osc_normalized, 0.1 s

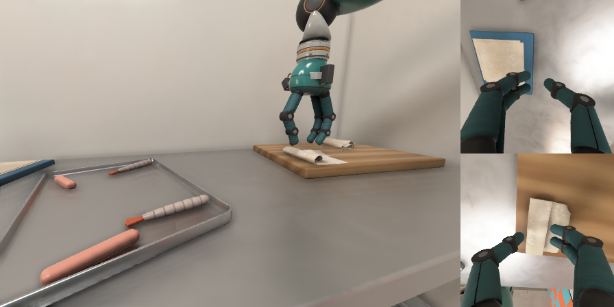R 499 -298 915, 0 0 -100, 10 -99 0, 42, tips 0 -30 145, 12 29 146, -12 29 147. L 507 311 935, 21 0 -98, -98 1 -21, 21, tips 0 20 145, 12 -19 147, -12 -18 147. Base. Head -18 12. Camera 184 -29 961, 93 -30 -21, -31 -95 0

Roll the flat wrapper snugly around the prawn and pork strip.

[0.000, 0.000, 0.000, 0.001, 0.000, -0.085, 0.34, 0.000, 0.000, 0.000, 0.000, 0.000, 0.000, 0.000, 0.000, 0.000, 0.000, 0.000, 0.000, 0.000, 0.000, 0.000, 0.67, 0.000, 0.000, 0.000, 0.000, 0.000, 0.000, 0.000, 0.000, 0.000, 0.000, 0.000, 0.000, 0.000, 0.000]
